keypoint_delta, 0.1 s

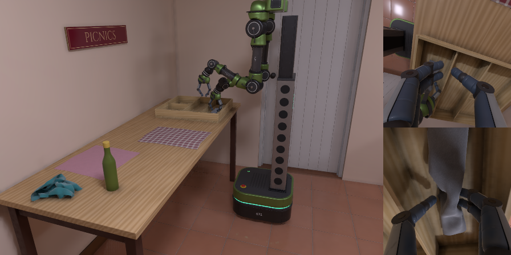R 177 684 2315, 0 100 0, 90 0 -43, 40, tips 0 -29 145, 12 28 147, -12 28 147. L 79 514 2150, 0 100 1, -99 0 14, 13, tips 0 16 145, 12 -15 146, -12 -14 146. Base. Camera 726, -1 34 94, 100 3 0

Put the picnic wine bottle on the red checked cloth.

R501479499496500503504501499t500499500i500501500m500500500 L500500500496500501504500499t500501500i500500500m500500500 B500500500
